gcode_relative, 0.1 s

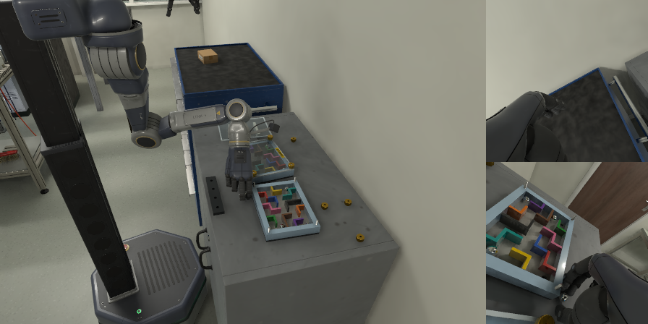R 331 -362 14, 1 0 -100, -43 -90 0, 19, tips 14 30 124, 23 64 125, 6 64 125, -10 40 66, -21 39 59. L 398 312 383, 0 0 -100, -100 0 0, 96, tips 15 12 123, 21 -106 124, 4 -106 125, -13 -107 122, -28 -104 102. Base. Camera 17 -979 643, 36 72 -60, 90 -44 0

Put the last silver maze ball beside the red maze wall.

T1 G91 G1 X0.0 Y0.0 Z0.0 A0.0 B0.0 C0.0 S11.6
